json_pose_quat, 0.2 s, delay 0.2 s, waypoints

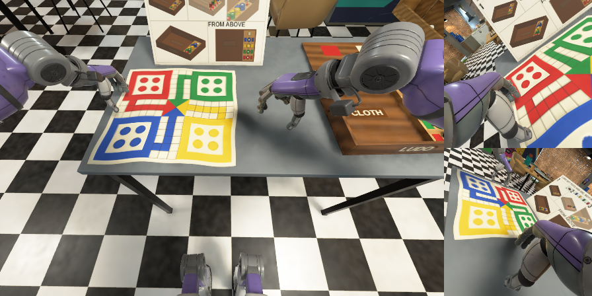R 466 -138 87, 1 2 -100, 69 72 2, 67, tips 15 6 124, 24 88 125, 6 88 125, -10 40 66. L 579 319 39, 0 0 -100, -100 3 0, 67, tips 15 -6 124, 21 -88 125, 4 -88 125, -12 -88 122. Base. Head 0 60. Camera 176 0 428, 50 0 -87, 0 -100 0
{"right": {"position": [0.466, -0.138, 0.087], "rotation": [0.001, -0.372, -0.928, -0.011], "gripper": 0.067, "thumb": [0.015, 0.006, 0.124], "index": [0.024, 0.088, 0.125], "middle": [0.006, 0.088, 0.125], "ring": [-0.010, 0.040, 0.066]}, "left": {"position": [0.579, 0.319, 0.039], "rotation": [0.000, 0.695, -0.719, 0.001], "gripper": 0.067, "thumb": [0.015, -0.006, 0.124], "index": [0.021, -0.088, 0.125], "middle": [0.004, -0.088, 0.125], "ring": [-0.012, -0.088, 0.122]}, "base": [0.000, 0.000, 0.000], "head": [0.002, 1.048]}

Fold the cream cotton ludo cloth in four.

{"right": {"position": [0.507, -0.081, 0.082], "rotation": [0.000, -0.509, -0.861, -0.010], "thumb": [0.015, 0.005, 0.124], "ring": [-0.010, 0.040, 0.065]}, "left": {"position": [0.579, 0.318, 0.039], "rotation": [-0.002, 0.692, -0.722, -0.001], "middle": [0.004, -0.087, 0.125]}}
